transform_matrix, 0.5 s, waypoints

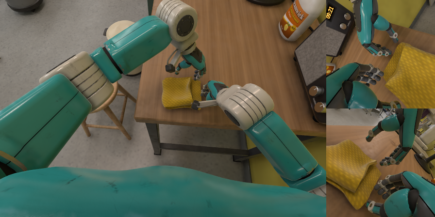R 318 -88 34, 3 20 -98, 100 -1 3, 17, tips 10 18 82, 14 44 83, 2 45 83, -8 44 81, -18 46 72. L 375 -38 58, 7 25 -97, 4 97 25, 43, tips 10 -4 82, 14 -57 83, 3 -57 83, -8 -57 80, -19 -58 72. Camera 108 4 415, 41 4 -91, 8 -100 0
right matrix: 0.000 1.000 0.030 0.318 0.980 -0.006 0.199 -0.088 0.199 0.029 -0.980 0.034; gripper: 0.017; thumb: 0.010 0.018 0.082; index: 0.014 0.044 0.083; middle: 0.002 0.045 0.083; ring: -0.008 0.044 0.081; little: -0.018 0.046 0.072
left matrix: -0.997 0.035 0.068 0.375 0.051 0.968 0.245 -0.038 -0.057 0.248 -0.967 0.058; gripper: 0.043; thumb: 0.010 -0.004 0.082; index: 0.014 -0.057 0.083; middle: 0.003 -0.057 0.083; ring: -0.008 -0.057 0.080; little: -0.019 -0.058 0.072

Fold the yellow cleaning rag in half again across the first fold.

right matrix: 0.141 0.989 0.032 0.319 0.968 -0.145 0.206 -0.082 0.208 0.002 -0.978 0.013; thumb: 0.010 0.017 0.082; index: 0.014 0.045 0.082; middle: 0.003 0.045 0.083; ring: -0.008 0.045 0.080
left matrix: -0.997 0.034 0.072 0.377 0.052 0.965 0.258 -0.040 -0.061 0.261 -0.963 0.034; index: 0.014 -0.058 0.083; middle: 0.003 -0.058 0.083; little: -0.019 -0.059 0.072
